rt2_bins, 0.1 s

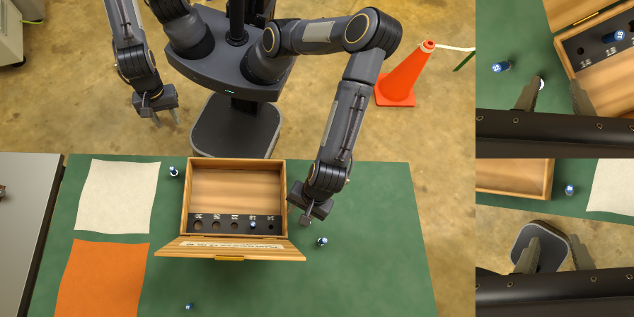R 438 -15 224, 10 17 -98, 56 -82 -9, 42. L 518 439 131, 24 -4 -97, -14 -99 0, 42. Base. Camera 745 353 1002, -34 -16 -93, -40 91 -1

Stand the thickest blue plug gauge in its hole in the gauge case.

0 134 129 121 131 124 141 158 124 135 122 128 127 128 157 128 128 128
